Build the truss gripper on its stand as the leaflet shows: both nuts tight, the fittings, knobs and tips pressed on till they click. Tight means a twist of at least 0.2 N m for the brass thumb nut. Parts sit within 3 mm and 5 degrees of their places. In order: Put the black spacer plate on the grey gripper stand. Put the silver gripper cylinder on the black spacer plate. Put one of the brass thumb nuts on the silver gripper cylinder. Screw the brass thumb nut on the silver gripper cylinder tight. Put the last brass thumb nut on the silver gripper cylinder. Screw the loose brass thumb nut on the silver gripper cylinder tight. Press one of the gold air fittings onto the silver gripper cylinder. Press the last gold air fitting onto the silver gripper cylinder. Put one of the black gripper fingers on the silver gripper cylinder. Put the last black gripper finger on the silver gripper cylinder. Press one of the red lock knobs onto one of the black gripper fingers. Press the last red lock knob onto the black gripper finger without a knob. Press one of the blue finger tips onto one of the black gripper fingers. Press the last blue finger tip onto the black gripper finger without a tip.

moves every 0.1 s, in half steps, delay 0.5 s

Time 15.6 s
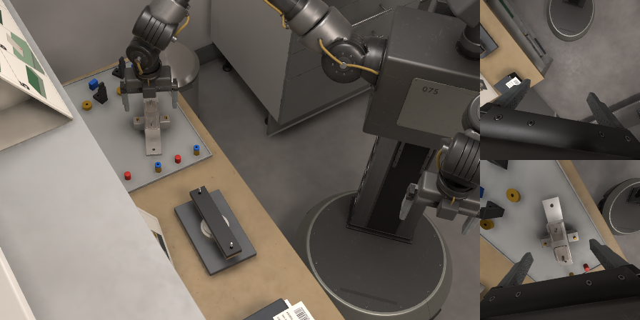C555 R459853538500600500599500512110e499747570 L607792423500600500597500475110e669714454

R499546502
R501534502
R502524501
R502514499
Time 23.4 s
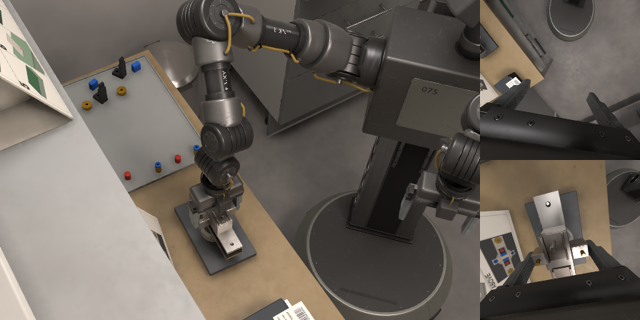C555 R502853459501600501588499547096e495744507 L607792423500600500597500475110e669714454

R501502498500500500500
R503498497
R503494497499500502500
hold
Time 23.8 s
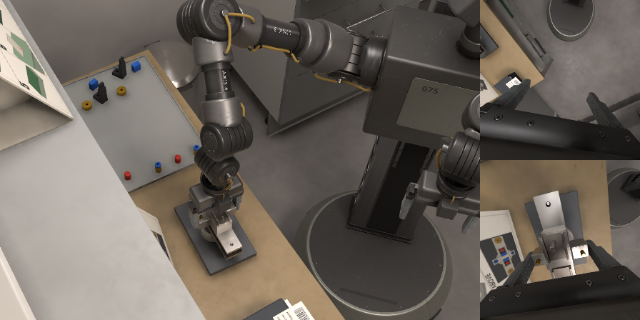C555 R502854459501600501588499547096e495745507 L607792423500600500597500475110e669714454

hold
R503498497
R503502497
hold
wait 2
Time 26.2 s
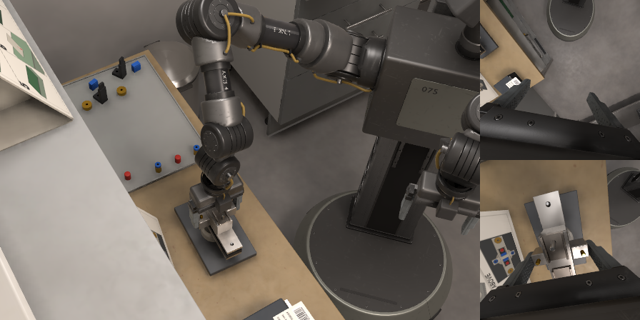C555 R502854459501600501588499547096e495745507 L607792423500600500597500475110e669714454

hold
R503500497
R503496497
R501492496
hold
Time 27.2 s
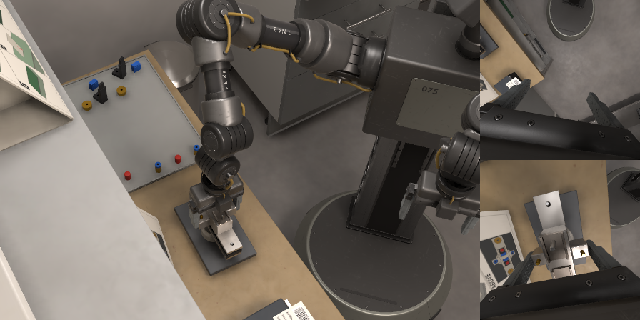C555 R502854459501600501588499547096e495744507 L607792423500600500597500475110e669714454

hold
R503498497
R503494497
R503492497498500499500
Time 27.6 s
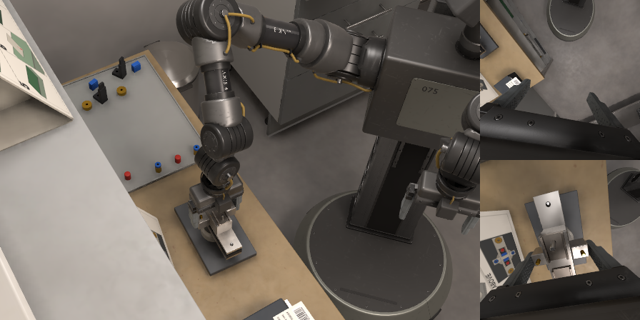C555 R502854459500600500588499547096e495745507 L607792423500600500597500475110e669714454

hold
R505496497
R505500497
R505502497
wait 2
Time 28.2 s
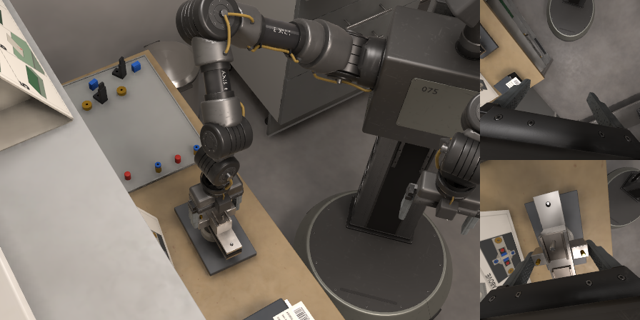C555 R502854459501600500588499547096e495745508 L607792423500600500597500475110e669714454

hold
R505496497
R505492497
R503492497
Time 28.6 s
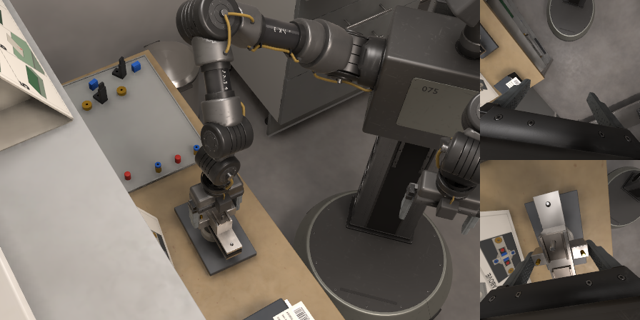C555 R502854459500600500588500547096e495745507 L607792423500600500597500475110e669714454

R503494497
R503498497498500501500
R503502497
R503502497
R503502497
hold
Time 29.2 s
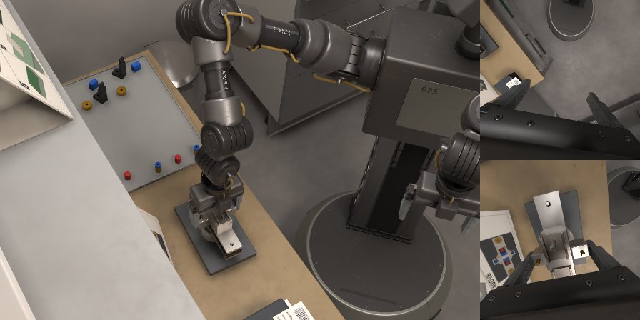C555 R502854459501600500588499547096e495745508 L607792423500600500597500475110e669714454

hold
R502500499
R501498498
R501496498
R500494500
hold
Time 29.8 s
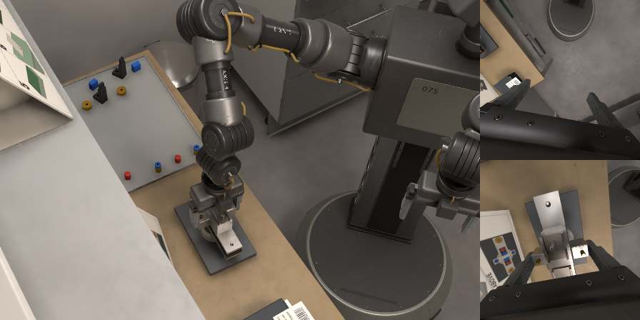C555 R502854459500600500588501547096e495745508 L607792423500600500597500475110e669714454

hold
hold
hold
hold
hold
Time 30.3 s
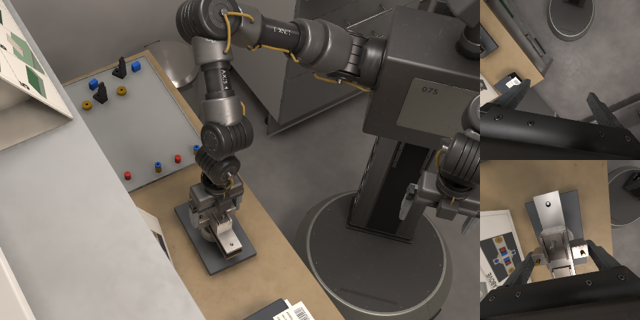C555 R502854459500600500588500547096e495745508 L607792423500600500597500475110e669714454

hold
hold
R501496502
hold
R501498502
R502500501
R504504501
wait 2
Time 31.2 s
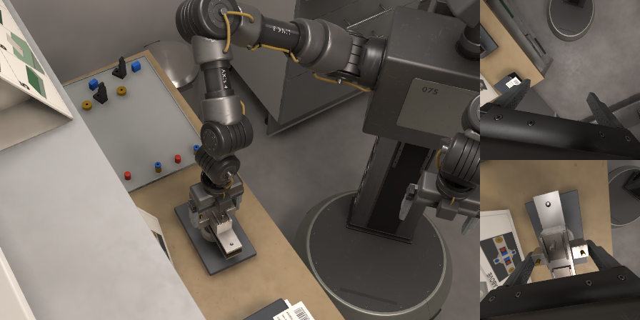C555 R502854459500600499588500547096e495745509 L607792423500600500597500475110e669714454

hold
R502496501
R502500501
R504502501
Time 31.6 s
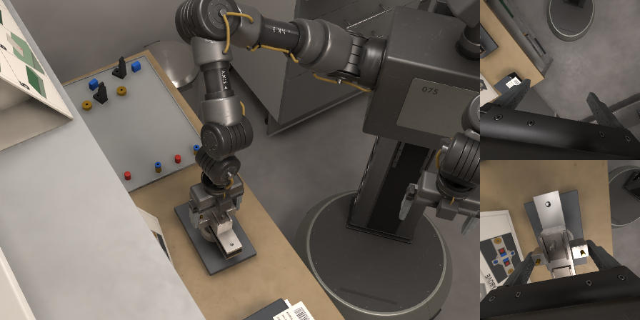C555 R502855459500600499588500547096e494745508 L607792423500600500597500475110e669714454

R502504501
R501504502
R501502502
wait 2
R500496500
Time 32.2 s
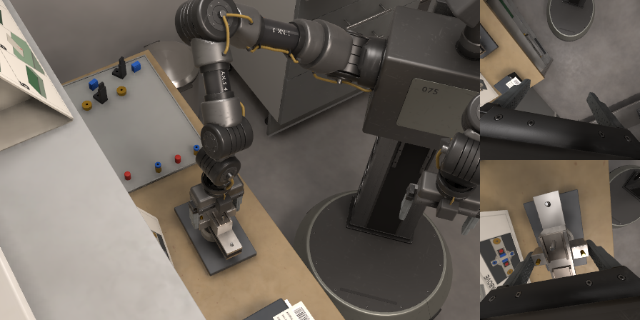C555 R502855459500600499588501547096e494746508 L607792423500600500597500475110e669714454

hold
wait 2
R502500501500500500514
R502500501500500500508
hold
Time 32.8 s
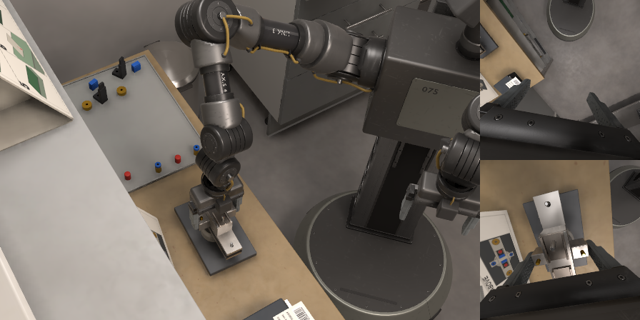C555 R502856459500600500588500547096e494746508 L607792423500600500597500475110e669714454

hold
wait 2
R499476502
R495454511
R477452539500502500500
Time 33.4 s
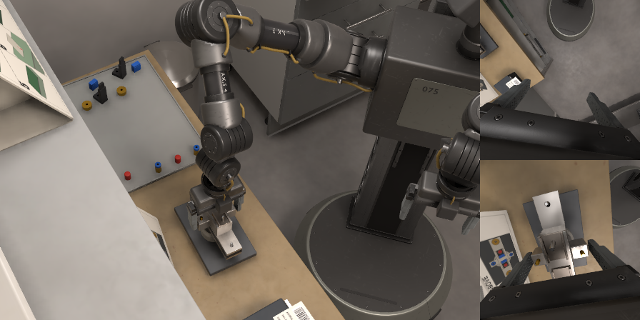C555 R502856459500600500588500547104e494746507 L607792423500600500597500475110e669714454

R460472572500504500500
R444494592500506500500
R438510597500508500460
R439516595502508501460
R443516596502508501460
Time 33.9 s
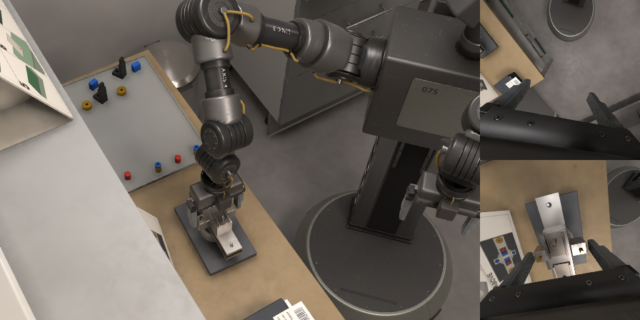C555 R501850461500600499588500547104e495743513 L607792422500600500597500475110e669714454

R445514597502508501460e500520585
R444516599502508501460e509506581
R442518600501510502471e515498568
R442518598501510502500e519494561
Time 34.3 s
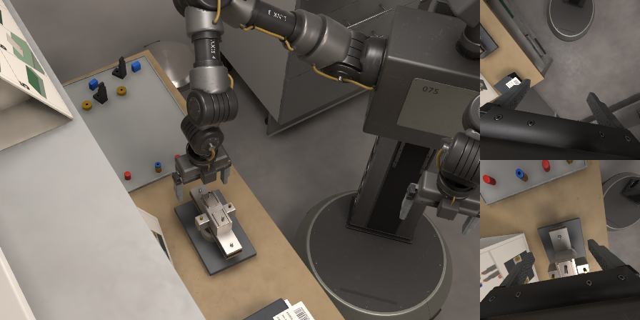C555 R490849478500600499590500543102e490748535 L607792423500600500597500475110e669714454

R440518598502510501500e519492551
R442516598502510501500
R440516598502510501500
R443518596500510500500
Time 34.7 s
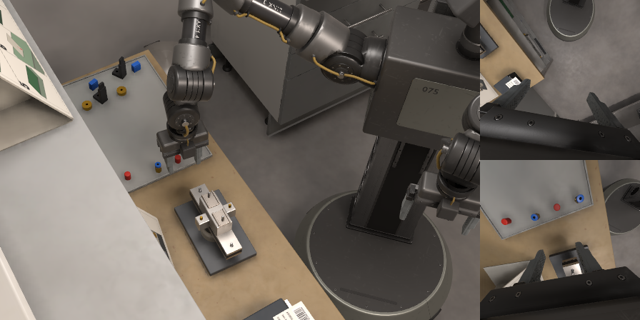C555 R479853497501600499592500538045e491751551 L607792423500600500597500475110e669714454

R442520598500510500500
R442520598501510502500
R442518598501510502500
R443516594499510502500
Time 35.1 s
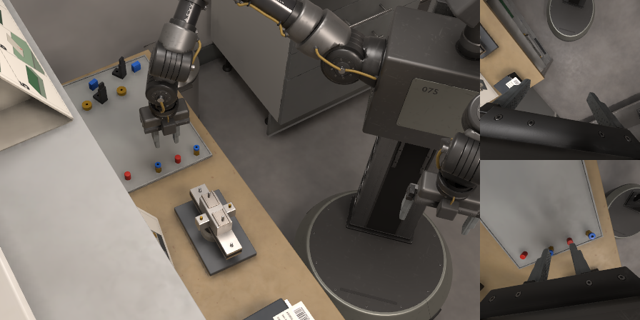C555 R467856517501600500595500532037e494749561 L607792423500600500597500475110e669714454

R443516596500508500500
R442514592502506501500
R448514583502506501500
R456514571
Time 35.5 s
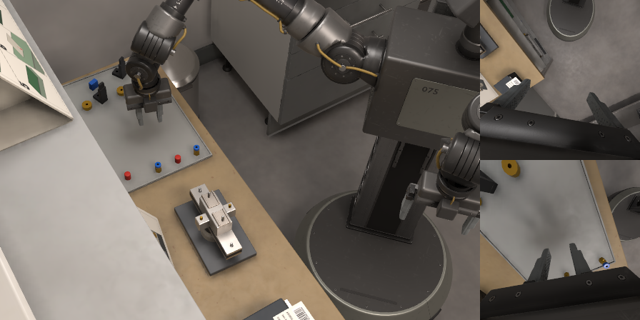C555 R455860536500600500597500525037e495751566 L607792423500600500597500475110e669714454

R464510556499504502500
R471508544
R482504526
R493502511502500501500
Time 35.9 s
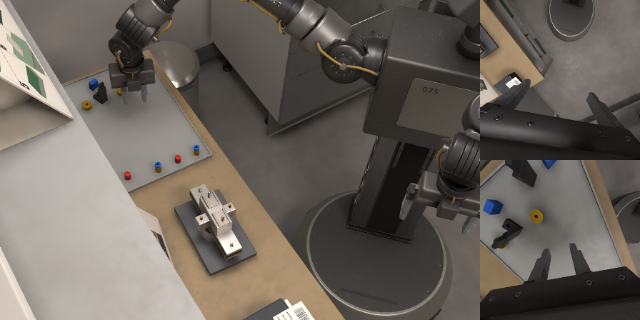C555 R444863555501600500598499520037e494756568 L607792423500600500597500475110e669714454

hold
R501498498
hold
R501506498
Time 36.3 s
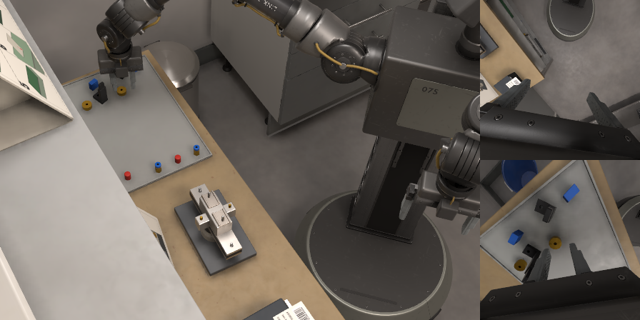C555 R437866566500600499598500518037e492760568 L607792423500600500597500475110e669714454

R497522495
R496532493
R495530495
R499518498
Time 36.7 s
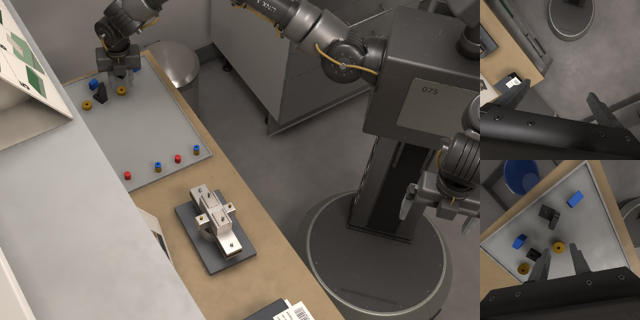C555 R436866566500600500598500518037e492760568 L607792423500600500597500475110e669714454

R500508500
R502500501
hold
R502498501500500500475
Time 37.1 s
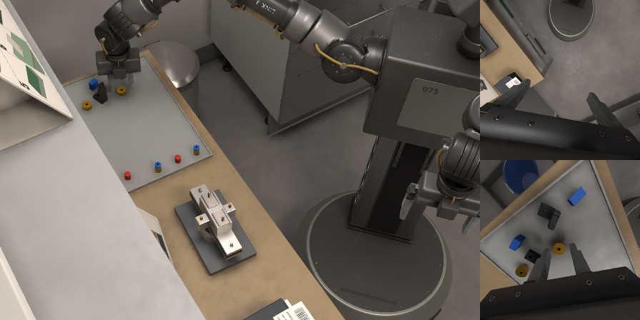C555 R436870566500600500598500518037e490764567 L607792423500600500597500475110e669714454

R500500500
hold
hold
hold
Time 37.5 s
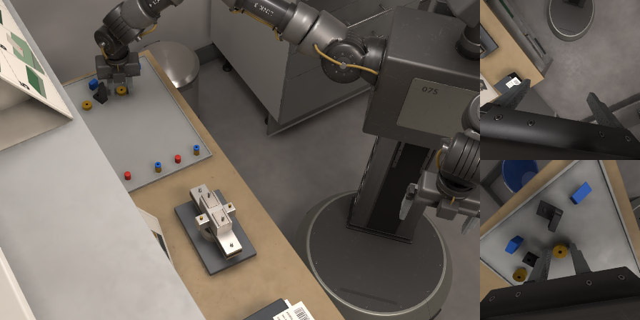C555 R436872565500600500598500518037e490765567 L607792423500600500597500475110e669714454

hold
R508480486
R515460469
R528452441499498502500
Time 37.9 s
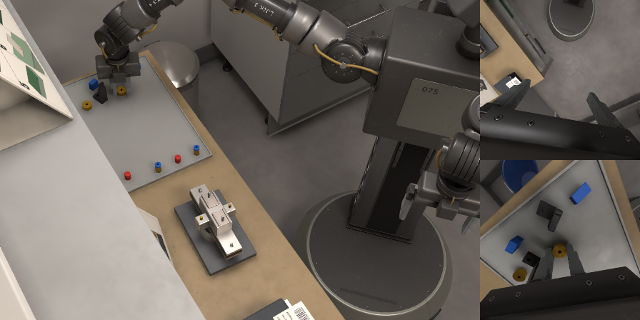C555 R436872565500600500598500518025e490765567 L607792423500600500597500475110e669714454

R541460418500496500500
R546466401500494500500
R545466396501494498500
R546468392499494498500
R547468395498494499500
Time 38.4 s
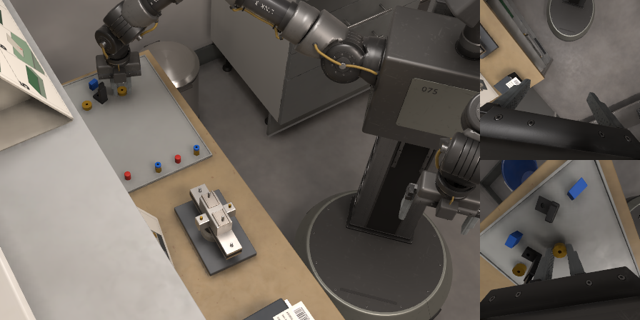C555 R437867562500600500598500518025e492759567 L607792423500600500597500475110e669714454

R549468397498494499500
R550466400500492500500
R549468397500492500500e494486461
R548470393500492500500e490490454
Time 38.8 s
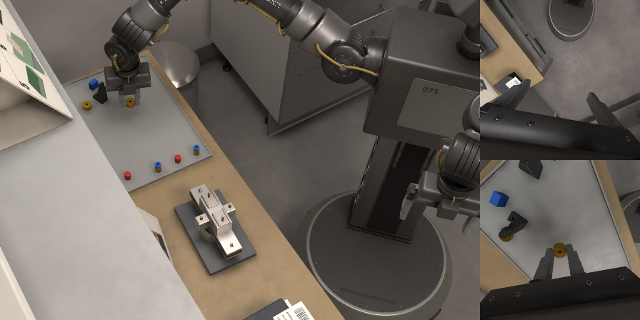C555 R446860542500600501598500521025e494753564 L607792423500600500597500475110e669714454

R545472394499492498500e488494451
R547470395499492498500
R547470397498494499500
R549470397500494500500
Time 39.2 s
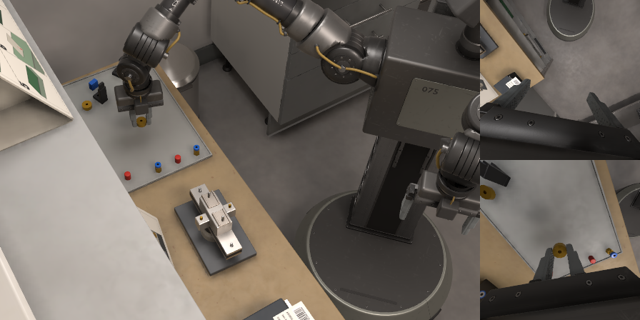C555 R456854521499600500597501526025e493750559 L607792423500600500597500475110e669714454

R553470398500492500500
R558472400498492499500
R562472403498492499500
R565470406498492499500
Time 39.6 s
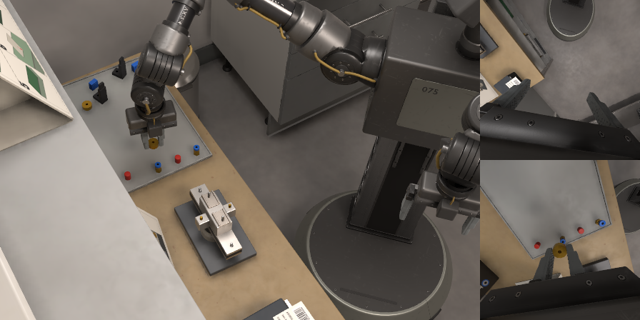C555 R465848500500600500595500531025e491748548 L607792423500600500597500475110e669714454

R569468407498492499500
R573468408498492499500
R578468413498492499500
R583468417498492499500
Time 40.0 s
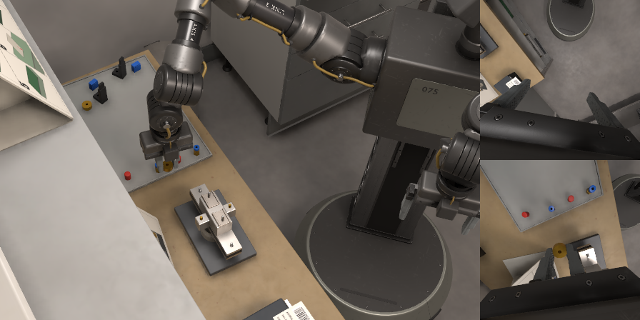C555 R476842481499600500593501536025e492744533 L607792423500600500597500475110e669714454

R586474422499494498500e530482429
R587488424501494498500e520502429
R571520437500494500500e504526431
R551552452
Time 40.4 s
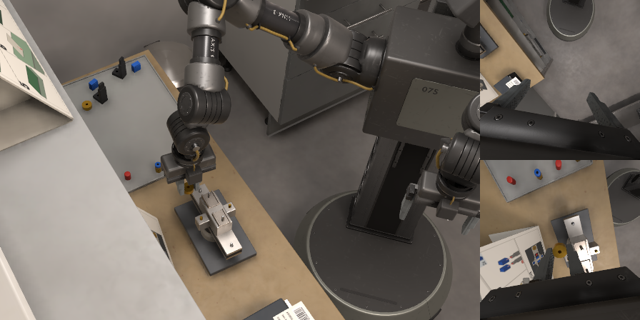C555 R490837462499600500591501541025e497738517 L607792423500600500597500475110e669714454

R526568472498498499500
R509568488498498499500
R501558498498498499500
R499542502
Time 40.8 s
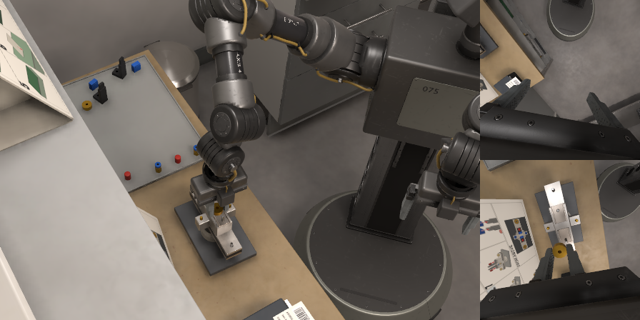C555 R507833447499600500589500545025e502737502 L607792423500600500597500475110e669714454

R499524502500498500500
hold
hold
hold
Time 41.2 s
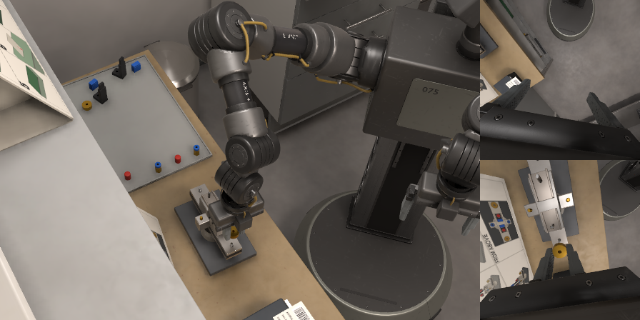C555 R512846442499600500589501546025e501744494 L607792423500600500597500475110e669714454

R501500498
R502502494
R502502494
hold
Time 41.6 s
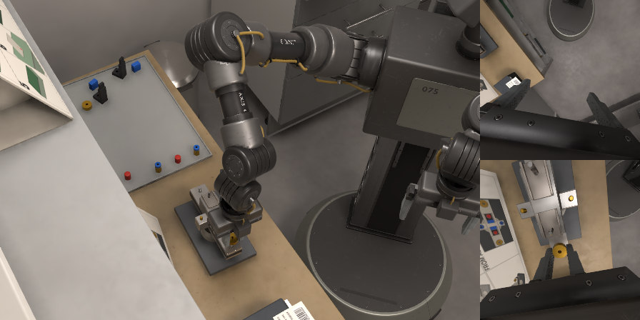C555 R512850442500600500588501547025e500746493 L607792423500600500597500475110e669714454

hold
hold
hold
R500502500
R498504499501500498500
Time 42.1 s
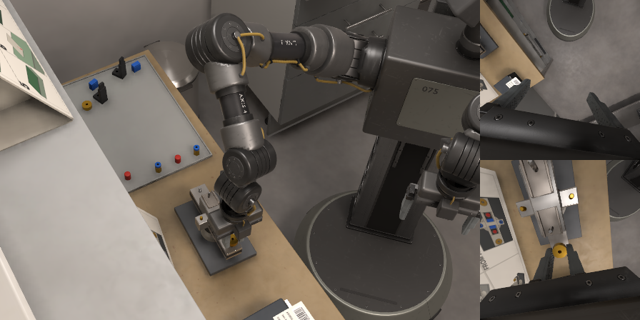C555 R512851441500600500588500547025e500746492 L607792423500600500597500475110e669714454

R500506500
R499506502
R501508502
R502508501
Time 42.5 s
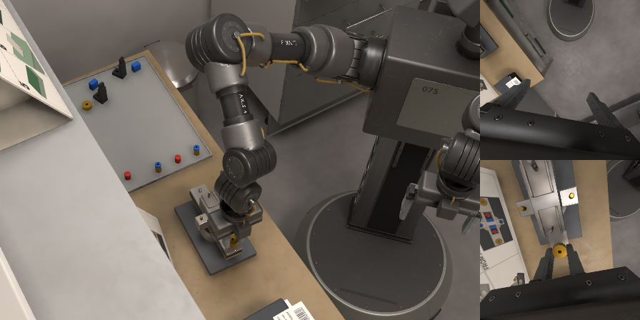C555 R512851441500600500588501547025e500746492 L607792423500600500597500475110e669714454

R502510501
R502510501
hold
R502498501500500500500
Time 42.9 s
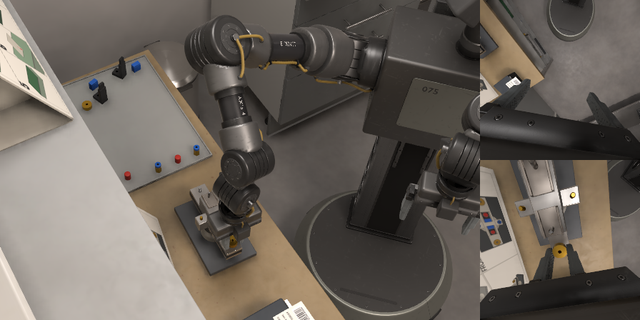C555 R512852441500600500588500547025e500747492 L607792423500600500597500475110e669714454

hold
hold
hold
hold
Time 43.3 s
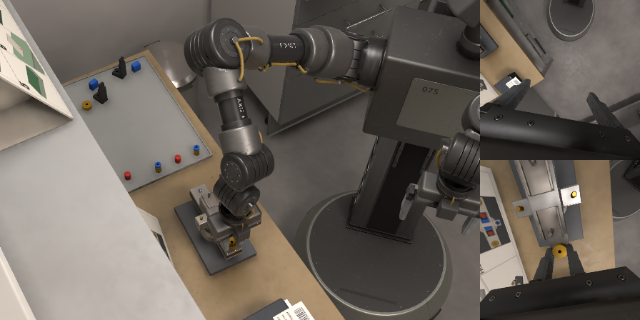C555 R512854441500600500588500547025e500748491 L607792423500600500597500475110e669714454

hold
R502500501500478500515
R500500500500450500507
R499500502500420500500
R500500500500402500500e498502501
R499500502500394500500
R498500499500390500500
R500498500500390500500e500502500
